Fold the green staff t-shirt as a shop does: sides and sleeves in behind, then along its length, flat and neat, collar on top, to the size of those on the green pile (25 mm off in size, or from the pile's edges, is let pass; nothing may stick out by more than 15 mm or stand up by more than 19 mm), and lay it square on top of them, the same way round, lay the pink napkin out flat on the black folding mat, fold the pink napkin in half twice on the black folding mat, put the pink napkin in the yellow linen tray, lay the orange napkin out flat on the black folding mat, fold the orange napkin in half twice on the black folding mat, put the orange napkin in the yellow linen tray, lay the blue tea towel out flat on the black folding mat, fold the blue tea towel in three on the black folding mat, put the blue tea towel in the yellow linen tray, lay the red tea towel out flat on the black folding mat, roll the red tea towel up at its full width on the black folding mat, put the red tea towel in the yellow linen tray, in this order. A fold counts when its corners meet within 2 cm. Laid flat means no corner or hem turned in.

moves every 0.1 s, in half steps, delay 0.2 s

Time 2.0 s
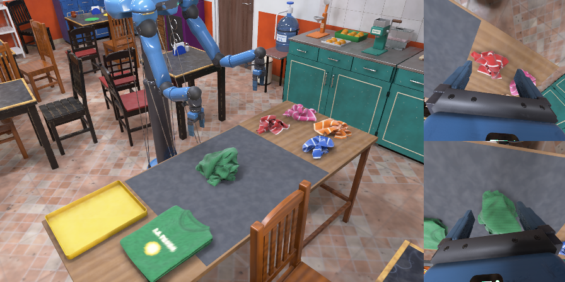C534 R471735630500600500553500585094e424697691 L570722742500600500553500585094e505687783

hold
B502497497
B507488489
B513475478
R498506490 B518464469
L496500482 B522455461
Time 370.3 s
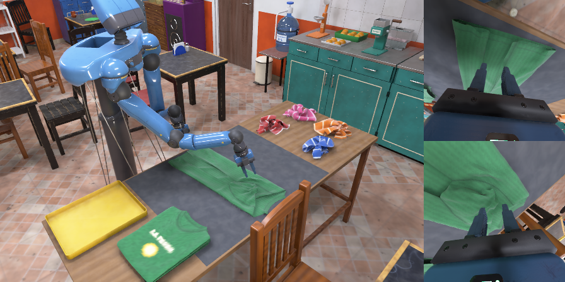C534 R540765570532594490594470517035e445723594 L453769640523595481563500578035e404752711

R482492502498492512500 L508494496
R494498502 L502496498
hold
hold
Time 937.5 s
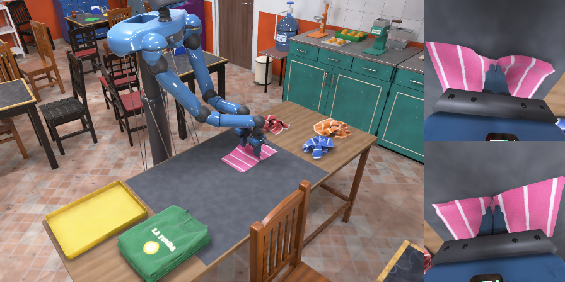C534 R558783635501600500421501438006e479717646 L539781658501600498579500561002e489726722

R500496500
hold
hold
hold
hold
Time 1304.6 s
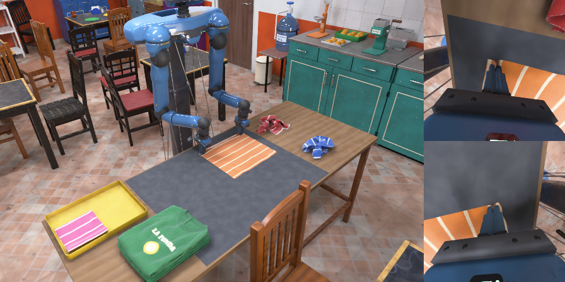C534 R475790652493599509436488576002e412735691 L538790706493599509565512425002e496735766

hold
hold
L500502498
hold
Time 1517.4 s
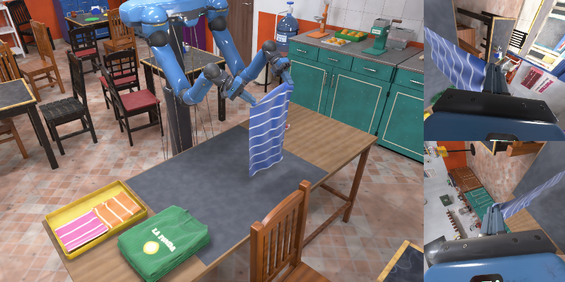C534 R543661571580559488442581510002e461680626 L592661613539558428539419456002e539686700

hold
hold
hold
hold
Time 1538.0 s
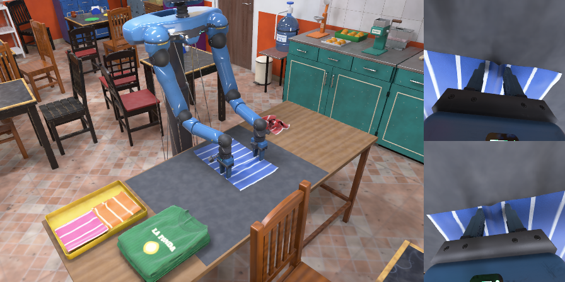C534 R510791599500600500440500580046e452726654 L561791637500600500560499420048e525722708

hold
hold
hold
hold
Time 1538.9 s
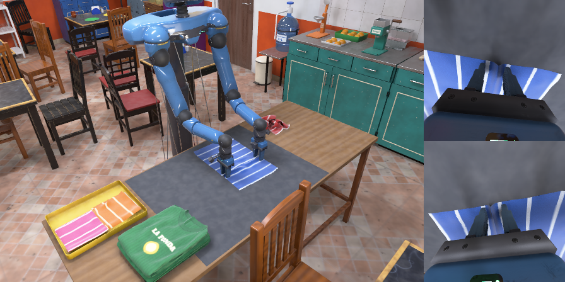C534 R510791599500600500440500580032e452726654 L561791637500600500560500420041e525722708

hold
R498510500500500502494 L502508500500500500493
R498510500500500502490
R498510500502500500490
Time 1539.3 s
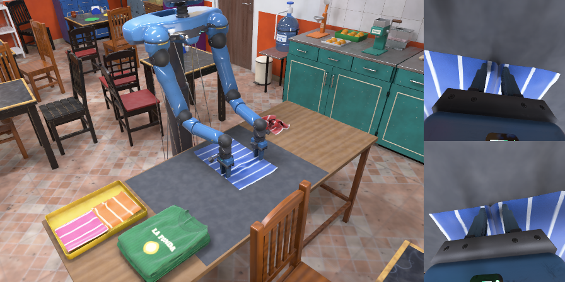C534 R510791599500600500440500580035e452726654 L561791637500600500560500420027e525722708

hold
R498510500500500500503
hold
R498510500500500502494 L500508500500500500493
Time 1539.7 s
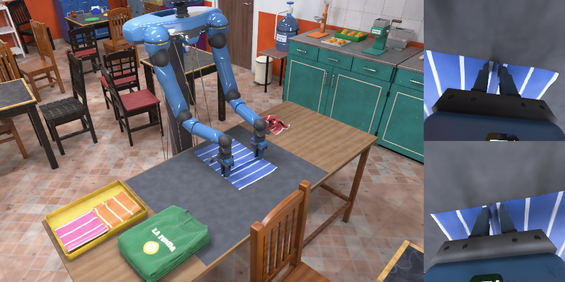C534 R510791599501600500440500580025e452726654 L561791637500600500560499420026e526722708

R498508500502500502490
R498508500502500500490
R498508500500500500490
hold
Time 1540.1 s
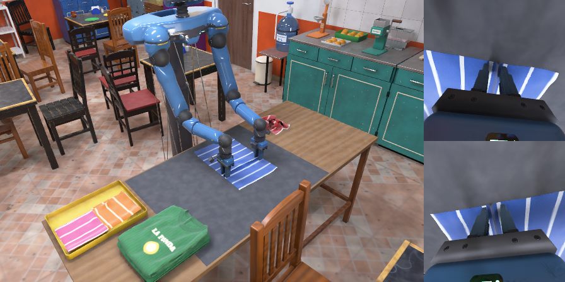C534 R510791599500600500440500580028e452726654 L561791637500600500560499420026e525722708

R498508500502500502503
R498508500502500500494 L500508502500500502492
R498508500500500500490
R498508500500500502490 L500508500
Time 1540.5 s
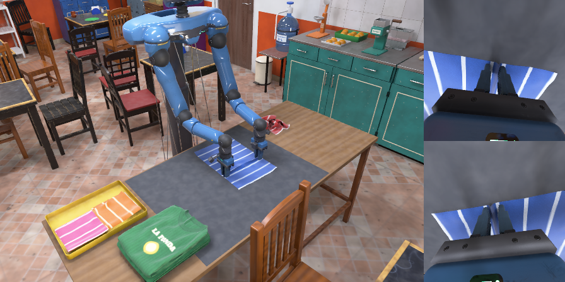C534 R510791599500600500440500580021e452726654 L561791637500600500560499420014e525722708

hold
hold
R500508500500500500496 L500508500502500500495
hold
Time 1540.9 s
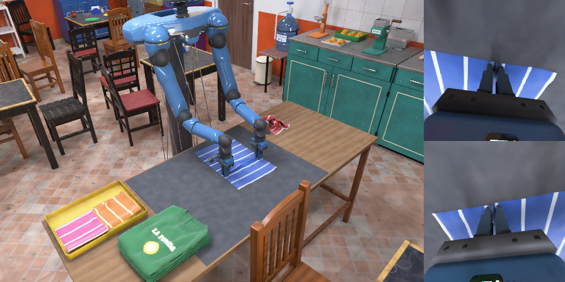C534 R509791599500600500440500580012e452726654 L561791637500600499560500420013e526722708

R500508500502500500496 L500508502
hold
hold
hold
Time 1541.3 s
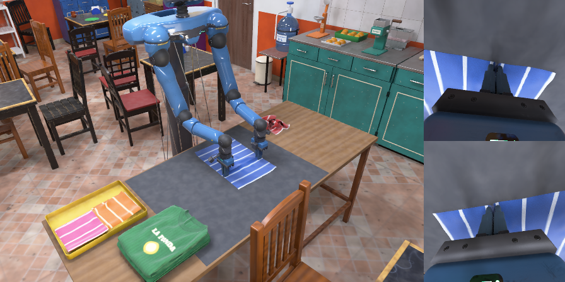C534 R510791599500600500440500580007e452726654 L561791637500600500560500420007e526721708

hold
hold
L500508502500500500500
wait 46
R500506500
L500506502
R500506500500500500495
hold
hold
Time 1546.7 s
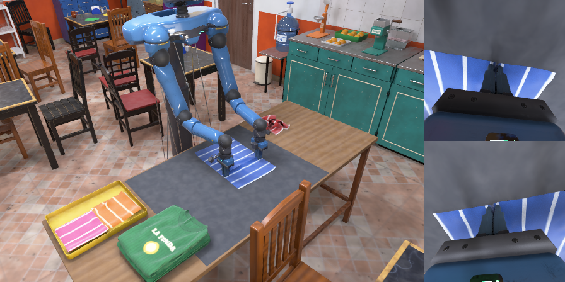C534 R510791599500600500440500580007e452726654 L561791637500600500560499420007e526722708

hold
hold
hold
R498490504496500496500 L500490504496500496500
R496470506490500492500 L500472504490502492500
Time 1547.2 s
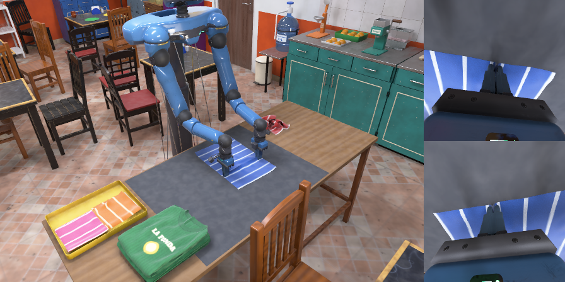C534 R510791599500600500440500580003e452726654 L561791637500600500560499420007e526722708

R496448506486500492500 L498450504486502490495
R496436508486500492500 L494436508486500490500
R494436512488500490500 L492434514488500490500
R490440514486500488500 L490438514486500490500
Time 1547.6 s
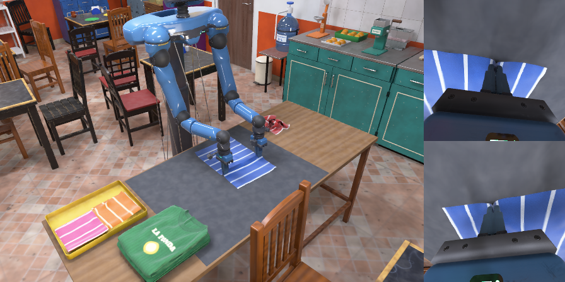C534 R509785600505600494440508580003e448729658 L561785637505600493559491420006e523725714

R486446516486500490500 L486446516486500490500
R484452518486500490500 L484452520486500490500
R484460522488500490500 L484458522488500492500
R482466524488500492500 L482466522490500492500
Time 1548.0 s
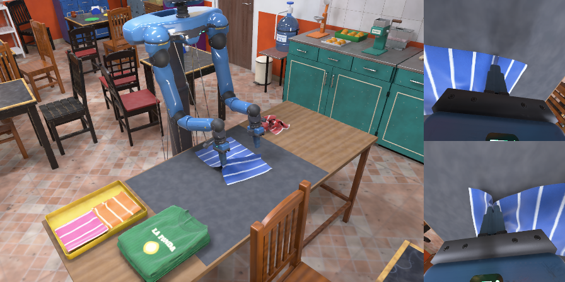C534 R507771603513598483441521578003e442732665 L558771641513598482558478422000e518730722

R480474524488500492500 L480476522490500492500
R480484524490500492500 L480484524490500492500
R480494526492500494500 L480492528490500492500
R478500528492500494500 L477498532492500494500
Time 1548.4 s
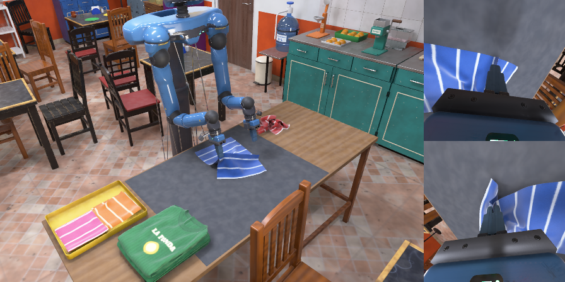C534 R503763608519595474443532576003e434735672 L554763645519595474556467424000e513733731

R475506532492500494500 L475504534492500496500
R475508534492500494500 L473508534492500496500
R475510534492500494500 L473510534494500494500
R475510534492500494500 L473512534494500494500
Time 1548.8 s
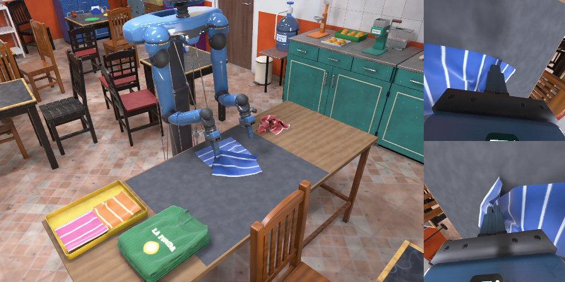C534 R498763614524592468445540573003e425736680 L550762652524591467555460427000e508735742

R473512538494500494500 L471514536494500496500
R469516540494500496500 L469516540494500496500
R469520540494500496500 L469520540494500494500
R471520540494500494500 L471522538494500496500
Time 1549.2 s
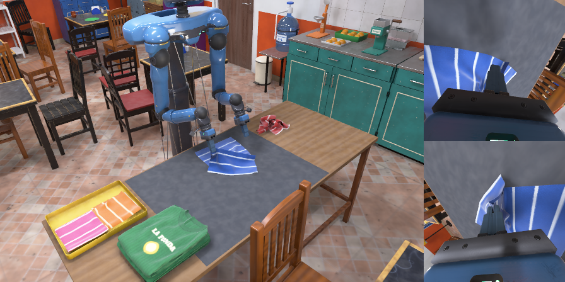C534 R493765622528589463447546571003e414735688 L543765660528589463553454429000e503736754

R475518532494500496500 L477518532494500496500
R484512520494500496500 L484512520494500496500
R494506508 L492506510496500498500
hold
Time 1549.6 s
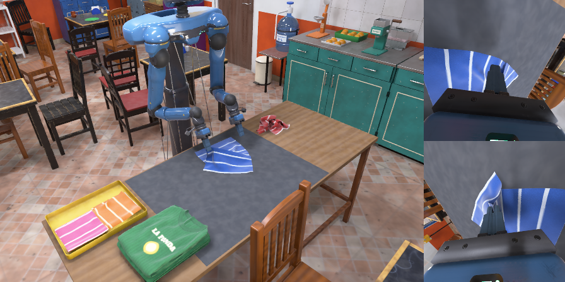C534 R486769630530586459448551569003e401733695 L537769668531586459551449431000e500735768

R500502500
hold
hold
hold
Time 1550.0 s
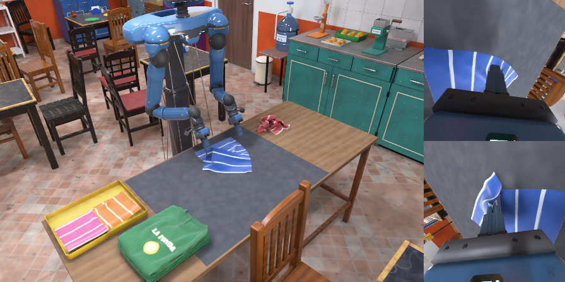C534 R485770631532585458449553568003e398732696 L536770669532585457551447432000e499734771

hold
hold
hold
hold
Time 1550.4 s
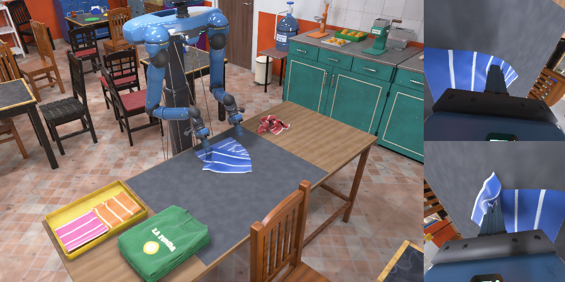C534 R485770631531585458449552568003e398732696 L536770669532585458551447432000e499734771

hold
L502502494510508502514
L504504484520516506515
L510506472524520506500
L517510462524520506522
L521510454524518506500
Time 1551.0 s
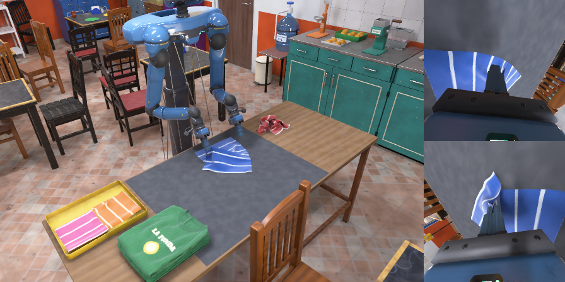C534 R485770631532585458449553568003e398732696 L537770668527588462547453425000e500735765

L521510452524518506508
L517512454522518508500
L511514458522518508504
L509514462518520506500
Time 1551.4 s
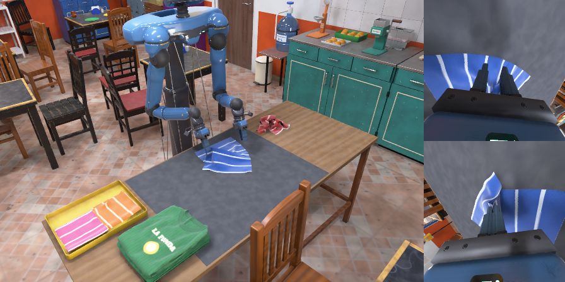C534 R485770631531585458449552568003e398732696 L541773658518595476537470412030e506736746

L507516464514520506504
L505518464512520506500
L503520462510520508504
L503522466510520508500
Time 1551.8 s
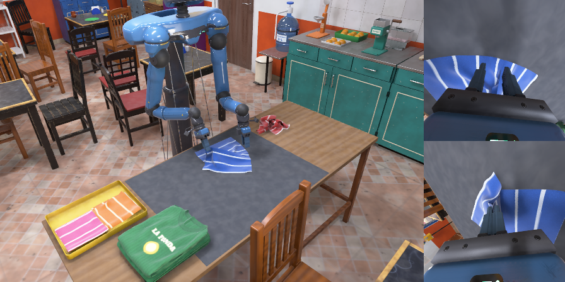C534 R485770631531585458449552568003e398732696 L543777649510599487525485404038e511733731

L500520472512520506504
L498516480512520506500
L498510486510518506500
L500504494506512504500
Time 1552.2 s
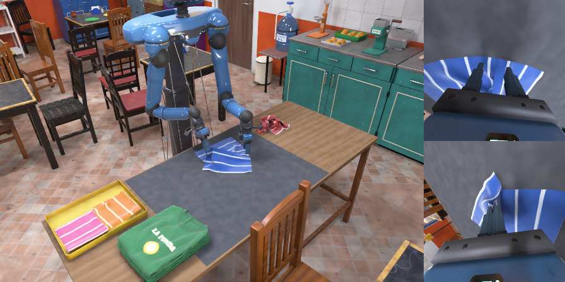C534 R485770631531585458449552568003e398732696 L543781642503600495510495401046e515729720

hold
L500500500
hold
hold
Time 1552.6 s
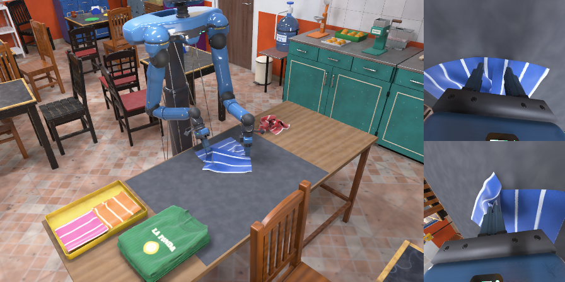C534 R485770631532585458449552568003e398732696 L543783640500600500501500400046e517727715

L500508500500496500500
L500518502500494500494
L498528504500494500500
L498534504498494500500
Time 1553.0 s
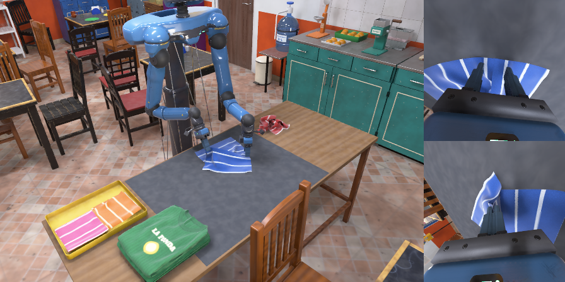C534 R485770631532585458449552568003e398732696 L543784640500600500502500400046e517727715

L498530504500494500500
L500520502500494500500
L500512502
L500512502500500500491
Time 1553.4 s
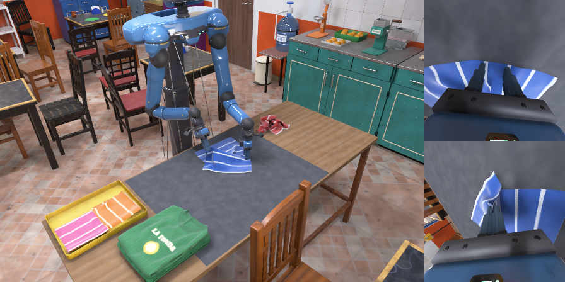C534 R485770631532585458449553568003e398732696 L543790641500600500507500400040e517727716

R502500498 L500512502502500500490
hold
L500512506502500502503
L500510506502500502496
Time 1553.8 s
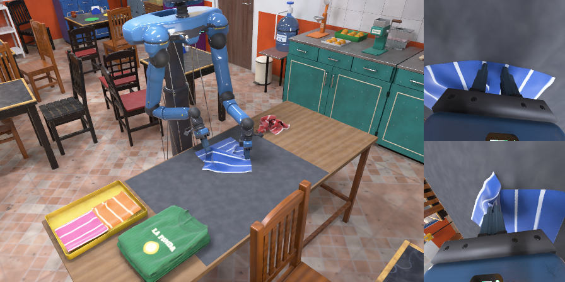C534 R485770631532585458449553568003e398732696 L543790640501600499508499400030e516728716

L500510504
L500510504504500500495
hold
hold
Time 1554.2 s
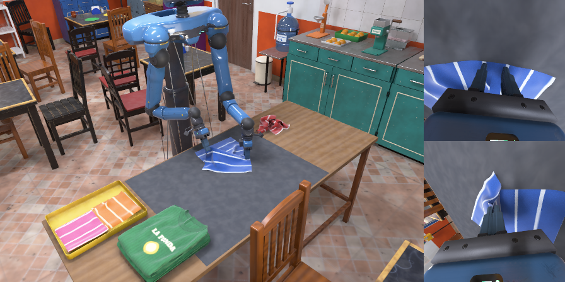C534 R485770631532585458449553568003e398732696 L543790640500600498508498400033e516728717

hold
L500510504502500502492
hold
hold
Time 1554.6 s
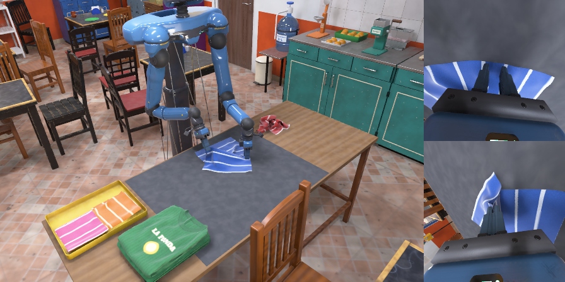C534 R485770631532585458449553568003e398732696 L543790640500600499508498400020e516728716

L500510506504500500500
L500510506504500500493
hold
hold
hold
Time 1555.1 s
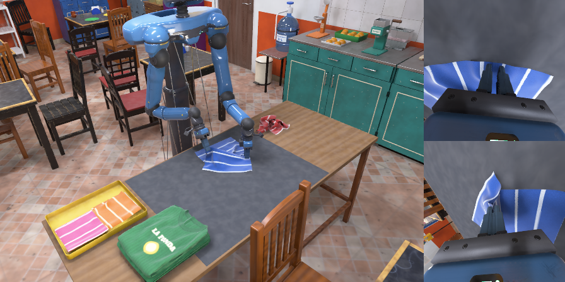C534 R485770631532585458449553568003e398732696 L543790640500600499508499400015e517727716

L500510504502500500493
hold
hold
hold
L502510500502500502495
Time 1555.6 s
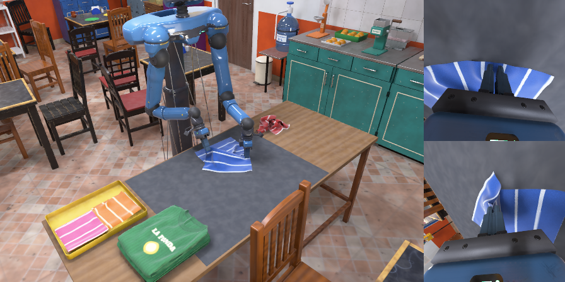C534 R485770632532585458449553568003e398732696 L543790641501600499508499400010e516728716

hold
L500510500
hold
hold
hold
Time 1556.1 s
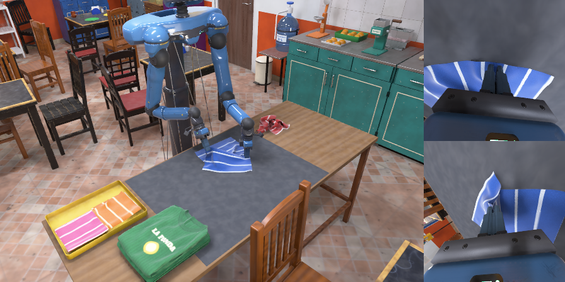C534 R485770631532585458449553568003e398732696 L543790641500600500508500400008e517727716

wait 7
L502510500500500500507
hold
hold
hold
hold
hold
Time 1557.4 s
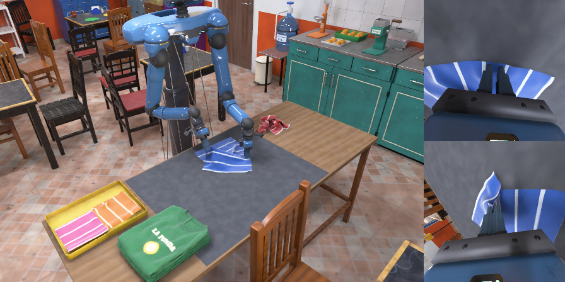C534 R485770631532585458449553568003e398732696 L543790640500600499508499400014e517727716

L500508502502500500508
hold
L500508500
hold
L500508500500500502509
L500510500
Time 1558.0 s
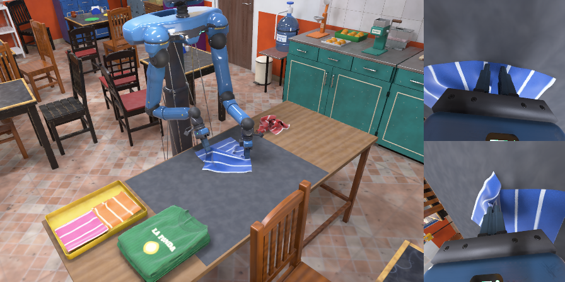C534 R485770631532585458449553568003e398732696 L543790641501600500508500400022e517727716

L500510500502500500500
hold
L500510500502500500508
L500508500
